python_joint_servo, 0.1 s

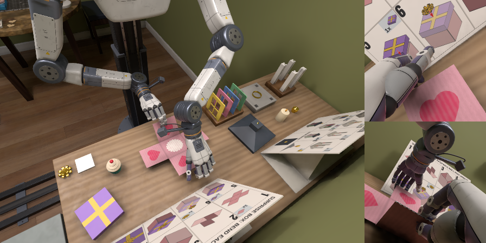R joints 0 25 -71 98 -81 -71 110, 390 -49 66, 73 5 -68, 68 -9 72, 0, tips 14 40 124, 23 51 125, 7 52 125, -10 43 55, -22 42 51. L joints 51 7 -84 66 17 -60 74, 600 -30 39, 0 -1 -100, -100 2 0, 0, tips 65 -96 80, 23 -80 105, 4 -84 111, -14 -78 106, -32 -68 91. Torso joints 842. Camera 796 -249 687, -48 36 -80, 50 86 8
right.servo_j([-0.007, 0.433, -1.244, 1.713, -1.416, -1.231, 1.923])
right.gripper.move(0.000)
right.move_thumb(0.014, 0.040, 0.124)
right.move_index(0.023, 0.051, 0.125)
right.move_middle(0.007, 0.052, 0.125)
right.move_ring(-0.010, 0.043, 0.055)
right.move_little(-0.022, 0.042, 0.051)
left.servo_j([0.883, 0.128, -1.464, 1.144, 0.295, -1.042, 1.300])
left.gripper.move(0.000)
left.move_thumb(0.065, -0.096, 0.080)
left.move_index(0.023, -0.080, 0.105)
left.move_middle(0.004, -0.084, 0.111)
left.move_ring(-0.014, -0.078, 0.106)
left.move_little(-0.032, -0.068, 0.091)
torso.move(0.842)

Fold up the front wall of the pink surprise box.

right.servo_j([-0.007, 0.433, -1.245, 1.711, -1.417, -1.231, 1.927])
right.move_thumb(0.023, 0.067, 0.112)
right.move_index(0.021, 0.040, 0.121)
right.move_middle(0.004, 0.035, 0.115)
left.servo_j([0.868, 0.132, -1.482, 1.150, 0.274, -1.035, 1.330])
left.move_thumb(0.065, -0.096, 0.079)
